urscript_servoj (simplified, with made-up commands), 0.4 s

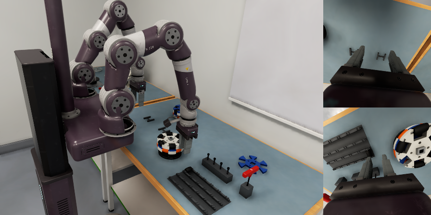R joints 12 6 54 103 3 18 -5, 340 -246 106, 0 2 -100, 17 99 1, 30. L joints 0 30 -4 136 0 18 0, 356 187 163, 0 0 -100, 1 100 0, 70. Torso joints 767. Base. Camera -246 -859 669, 54 73 -41, 81 -58 4
right: servoj([0.2142, 0.1115, 0.9354, 1.7946, 0.0480, 0.3056, -0.0876])
right: rq_move(174)
left: servoj([-0.0055, 0.5275, -0.0667, 2.3756, 0.0048, 0.3089, -0.0048])
left: rq_move(66)
set_torso([0.767])
set_base([0.000, 0.000, 0.0000])

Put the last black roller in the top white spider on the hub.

right: servoj([0.3218, 0.2841, 0.9824, 1.6671, 0.0070, 0.2162, -0.3201])
left: servoj([-0.0058, 0.5260, -0.0663, 2.3777, 0.0023, 0.3076, -0.0020])
